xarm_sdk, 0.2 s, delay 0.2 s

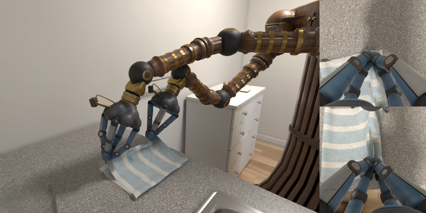R 824 184 986, 47 41 -78, 4 -90 -44, 4, tips 0 -10 183, 9 1 183, 2 14 185, -10 0 184. L 969 308 985, 42 28 -86, 90 -26 35, 0, tips 0 5 180, 11 -4 184, -1 -14 179, -14 1 179. Camera 816 843 1318, -4 -95 -32, -100 5 -2
right.set_servo_cartesian([824.2, 184.1, 985.6, -150.5, -26.2, -11.2])
right.set_gripper_position(19)
right.move_thumb(0.0, -10.4, 182.7)
right.move_index(8.7, 0.8, 183.1)
right.move_middle(1.5, 13.7, 185.0)
right.move_ring(-9.9, 0.1, 183.6)
left.set_servo_cartesian([968.9, 307.8, 985.0, 157.7, -21.0, 82.0])
left.set_gripper_position(0)
left.move_thumb(0.0, 5.1, 179.9)
left.move_index(10.9, -3.5, 183.8)
left.move_middle(-0.6, -13.6, 178.5)
left.move_ring(-14.2, 0.6, 178.6)

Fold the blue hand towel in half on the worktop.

right.set_servo_cartesian([831.0, 175.9, 973.3, -150.8, -25.9, -11.1])
right.set_gripper_position(0)
right.move_thumb(0.0, 2.2, 176.1)
right.move_index(-5.0, 0.4, 176.5)
right.move_middle(0.4, -3.6, 176.9)
right.move_ring(5.4, 0.3, 176.9)
left.set_servo_cartesian([975.8, 299.6, 971.9, 158.1, -20.6, 81.3])
left.move_thumb(0.0, -1.1, 176.5)
left.move_index(-4.0, -0.3, 176.1)
left.move_middle(0.3, -8.1, 175.7)
left.move_ring(-9.1, 0.4, 176.1)
